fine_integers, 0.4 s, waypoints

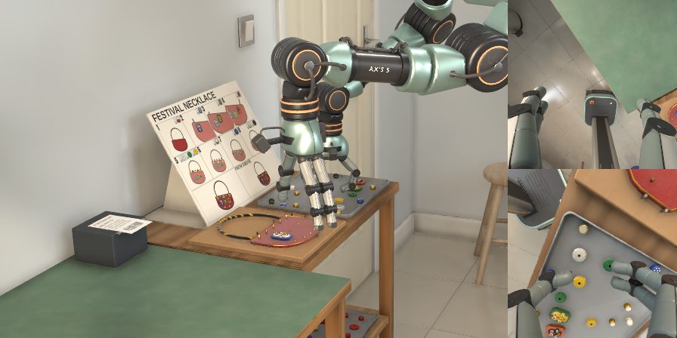R 255 -428 41, 1 0 -100, 94 -35 1, 48, tips 0 -33 130, 12 32 131, -12 32 131. L 614 134 243, 0 0 -100, 0 -100 0, 126, tips 0 75 145, 12 -74 147, -12 -74 147. Base. Camera 1195 1283 699, -38 -88 -29, -91 41 -4
25459,-42808,4115,25718,17896,156,4752,0,-3301,12968,1151,3162,13093,-1151,3159,13093,61395,13427,24350,-31406,-3,40,12610,0,7515,14544,1152,-7409,14653,-1151,-7409,14653,0,0,0

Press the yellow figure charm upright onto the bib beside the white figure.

16679,-49371,3677,28852,12382,86,4805,0,-3306,13016,1152,3170,13084,-1152,3168,13084,61414,13429,24343,-31410,-3,33,12610,0,7516,14543,1151,-7410,14652,-1151,-7410,14652,-20,-8,-1
